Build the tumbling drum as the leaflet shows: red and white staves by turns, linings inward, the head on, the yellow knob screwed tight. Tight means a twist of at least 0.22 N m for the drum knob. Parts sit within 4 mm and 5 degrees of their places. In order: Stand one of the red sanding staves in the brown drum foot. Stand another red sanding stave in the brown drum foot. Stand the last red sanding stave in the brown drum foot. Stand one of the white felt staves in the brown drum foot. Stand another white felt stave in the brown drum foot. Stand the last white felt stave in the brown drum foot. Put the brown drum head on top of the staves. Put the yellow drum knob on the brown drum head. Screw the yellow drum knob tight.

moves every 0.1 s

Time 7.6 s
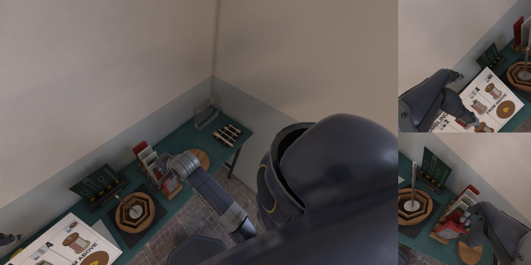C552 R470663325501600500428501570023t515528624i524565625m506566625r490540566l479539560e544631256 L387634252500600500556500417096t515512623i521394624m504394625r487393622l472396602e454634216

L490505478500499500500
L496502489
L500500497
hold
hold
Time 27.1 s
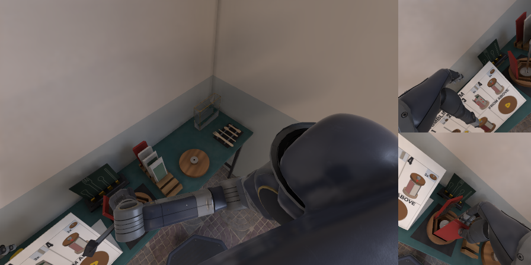C552 R439662290499600500429499570005t515537625i524557626m507557625r490543556l478541551e532630294 L385635248500600500556500417096t515512623i521394624m504394625r487393622l472396602e454634217

R502505500501500501500
R502505499
R501505499
R501505500
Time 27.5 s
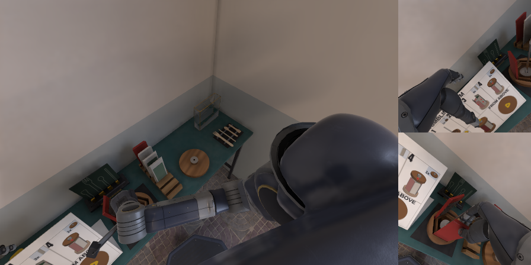C552 R439664290498600501429498570005t515537625i524557626m507557625r490543556l478541551e533631293 L385635248500600500556500417096t515512623i521394624m504394625r487393622l472396602e454634217

R501505500
R501505499
R501504499
R502504499
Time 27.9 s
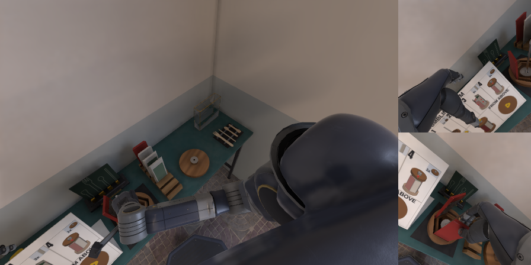C552 R439667290498600501429498570005t515537625i524557626m507557625r490543556l478541551e534631292 L385635248500600500556500417096t515512623i521394624m504394625r487393622l472396602e454634217

R502505499
R501505499501500500500
R501503500
R501502499
